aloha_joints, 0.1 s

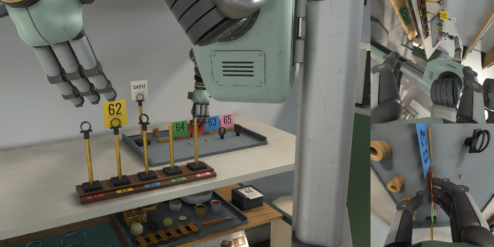R joints 78 69 -126 38 -48 41 -60, 401 -749 76, 10 12 -99, -69 72 2, 0, tips 0 -10 146, 23 8 147, 0 6 147, -23 6 147. L joints 56 142 -61 129 -41 85 -132, 206 365 495, 11 -87 -47, 24 -44 87, 126, tips 0 76 145, 23 -74 147, 0 -74 147, -23 -74 147. Torso joints 893. Base. Camera -89 827 527, 32 -91 -27, -95 -32 -3
[0.976, 2.483, -1.062, 2.251, -0.716, 1.484, -2.296, 1.00, 0.000, 0.076, 0.145, 0.023, -0.074, 0.147, 0.000, -0.074, 0.147, -0.023, -0.074, 0.147, 1.357, 1.206, -2.203, 0.656, -0.845, 0.715, -1.050, 0.00, 0.000, -0.010, 0.146, 0.023, 0.008, 0.147, 0.000, 0.006, 0.147, -0.023, 0.006, 0.147, 0.893, 0.000, 0.000, 0.000]

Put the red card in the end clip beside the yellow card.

[0.976, 2.483, -1.062, 2.251, -0.716, 1.484, -2.297, 1.00, 0.000, 0.076, 0.145, 0.023, -0.074, 0.147, 0.000, -0.074, 0.147, -0.023, -0.074, 0.147, 1.357, 1.206, -2.203, 0.656, -0.845, 0.715, -1.049, 0.00, 0.000, 0.002, 0.140, 0.023, 0.004, 0.144, 0.000, 0.000, 0.144, -0.023, 0.000, 0.144, 0.893, 0.000, 0.000, 0.000]
